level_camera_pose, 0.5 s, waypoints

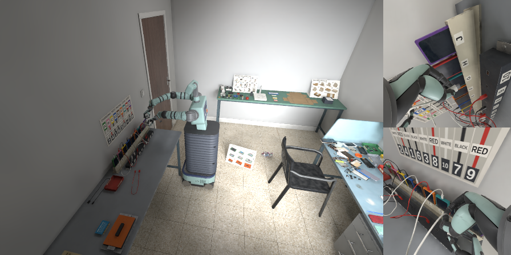R -526 1126 1877, 18 79 -59, -98 21 -2, 0, tips 14 33 90, 16 43 92, 6 38 54. L -524 1236 1908, -21 39 -90, 98 6 -20, 2, tips 13 -31 104, 16 -46 105, 3 -46 105. Base. Camera 2147, -1 55 83, 100 1 0
R369781719518579441402521498000t500500500i500500500m500500500 L369809727479539410598506480002t500500500i500500500m500500500 B500500500

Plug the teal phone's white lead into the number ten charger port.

R369798719518579442402521498000t501504499i501496498 L369825727478540411598506479000t501478490i501518491m500506496
